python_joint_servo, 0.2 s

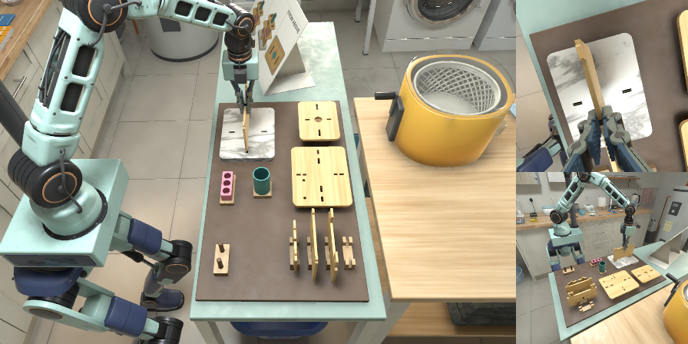R joints -52 37 -9 89 7 55 131, 412 392 140, 0 0 -100, 100 1 0, 5. Torso joints 330. Base. Camera 515 -478 953, -6 61 -79, 100 3 -5
arm.servo_j([-0.908, 0.641, -0.157, 1.549, 0.115, 0.960, 2.280])
arm.gripper.move(0.005)
torso.move(0.330)
base.move(0.000, 0.000, 0.000)

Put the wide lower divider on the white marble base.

arm.servo_j([-0.908, 0.641, -0.157, 1.554, 0.116, 0.955, 2.279])
arm.gripper.move(0.000)
